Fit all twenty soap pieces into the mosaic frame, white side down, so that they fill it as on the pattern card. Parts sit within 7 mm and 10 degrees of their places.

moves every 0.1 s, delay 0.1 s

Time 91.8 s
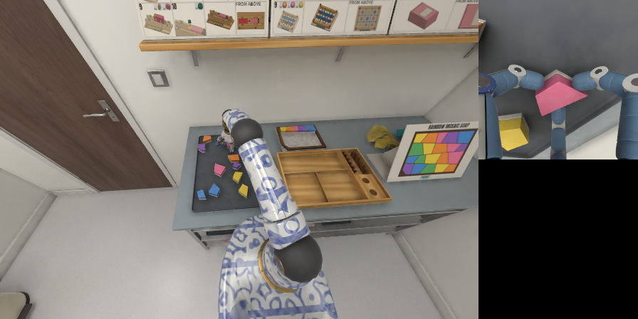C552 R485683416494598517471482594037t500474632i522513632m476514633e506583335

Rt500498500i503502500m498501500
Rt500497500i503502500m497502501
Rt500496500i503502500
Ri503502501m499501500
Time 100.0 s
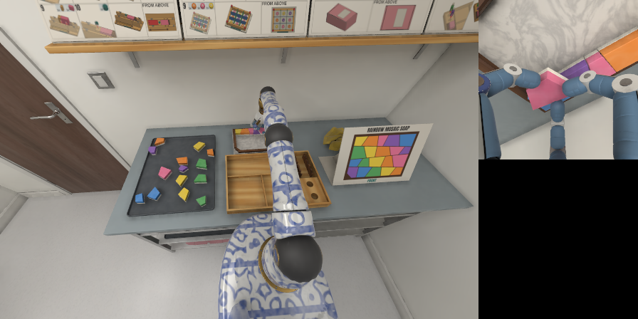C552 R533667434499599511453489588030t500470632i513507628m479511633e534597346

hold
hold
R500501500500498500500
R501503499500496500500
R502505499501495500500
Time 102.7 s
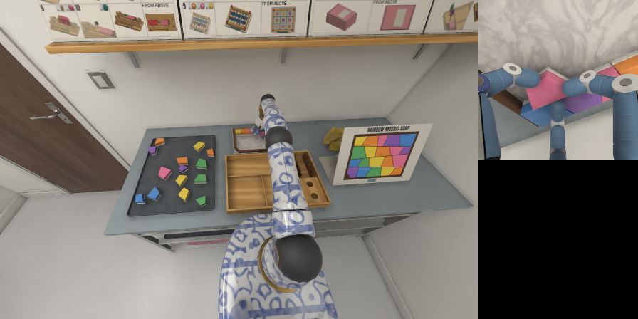C552 R534677435498599513444488582030t500469633i513507628m479511633e535601347

Rt500497503i503502500
R500500501t500496505i505503501m496503500
Rt500496504i511507503m494504501
R500500500t500499500i512507505
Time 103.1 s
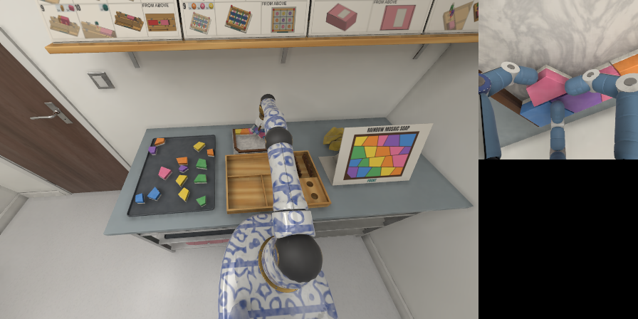C552 R534677435498599513444488582037t500465637i516509628m476513633e535602347

Rt500501498i510506505m496503501
Rt500503496
hold
hold
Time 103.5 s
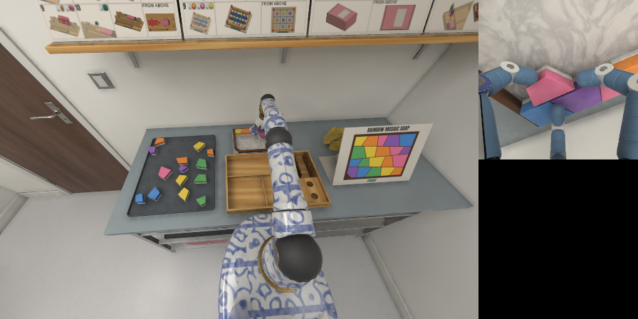C552 R534677435498599513444488582049t500467635i527515633m472516634e535602347

R500496499
R499487499500499500500
R492483496500496500500
R481485489499492499500i501501500
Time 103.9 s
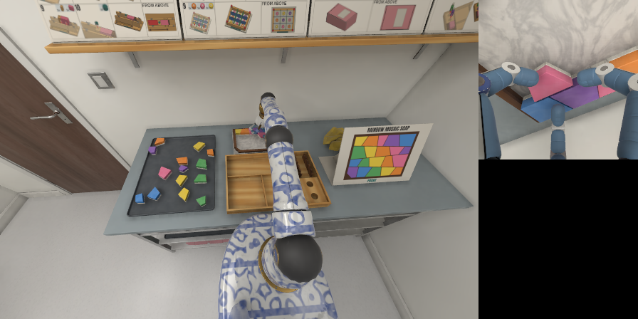C552 R533673435497599513443488581049t500467634i528516634m471516634e534600346

R468490482499487498500
R454493475499481497500
R446495471498477497500
R442497468498475497500
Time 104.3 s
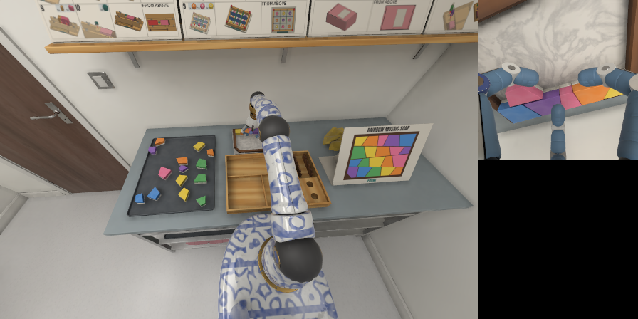C552 R518670426498599511426491567049t500468634i529516634m471516634e527586342

R439499467498475497500
R437500466498474497500
R436500466498474497500
R438501468498474498500
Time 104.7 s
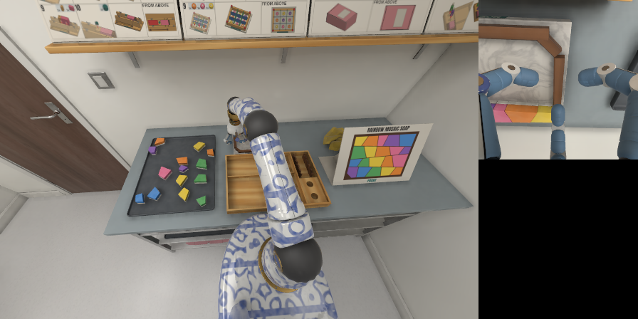C552 R491669412499600509406496534050t500468634i529516634m471516634e515576335

R439501469497474498500
R439500468497474498500
R438499468498474498500
R437498466498475499500
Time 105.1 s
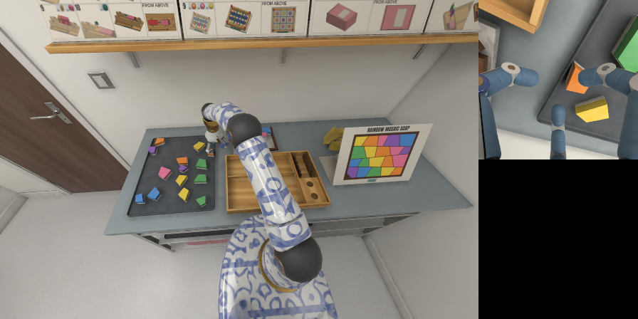C552 R464669398499600505400500495050t500468634i529516634m471516634e504575330

R437499466498475499500
R438502468498474499500
R442505470498475500500
R446508471498477500500
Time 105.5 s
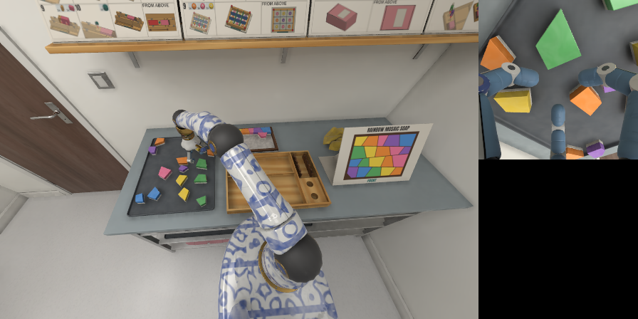C552 R438670384500600502409501458050t500468634i529516634m471516634e492580326

R455509475498481500500
R467508483499487500500
R481505491500492501500
R493502496
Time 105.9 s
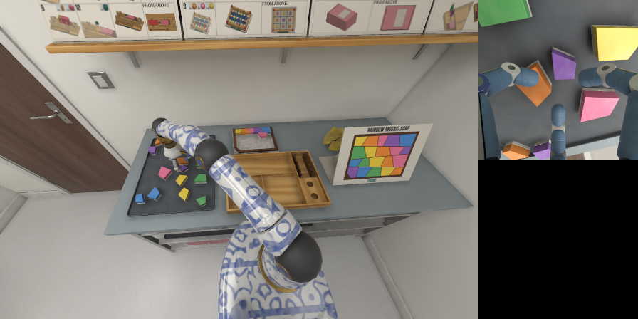C552 R421673374501600500422501437050t500468634i529516634m471516634e481592322

hold
hold
R500500501
hold
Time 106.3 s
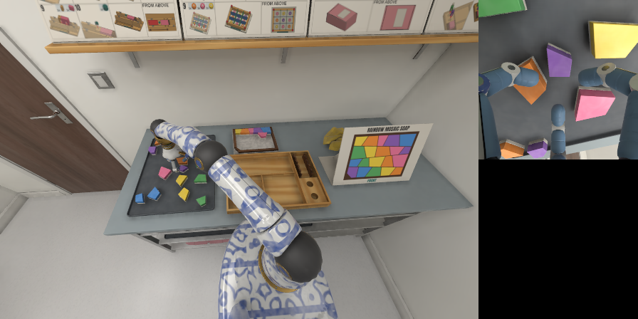C552 R420673374500600500423500436050t500468634i529516634m471516634e480592322

R500503499t500501500i498499500m501499500
R501511498500499500500t500503499i495497498m505497498
R501516498t500501500i499499500m501500500
R501516499t500503499i496498498m504498498
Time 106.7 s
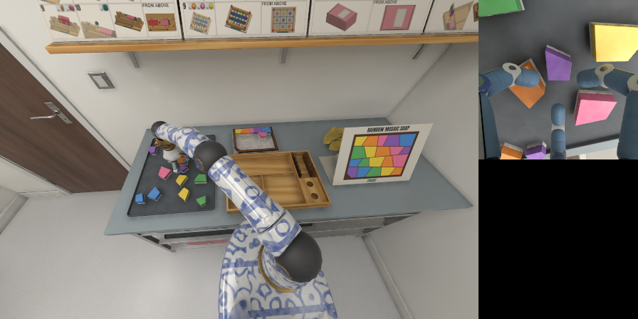C552 R420677373500600500424500435045t500469633i526515633m474515633e480593322

R501512500t500499500i501501500m499501500
R500506500
R500501500
Rt500499500
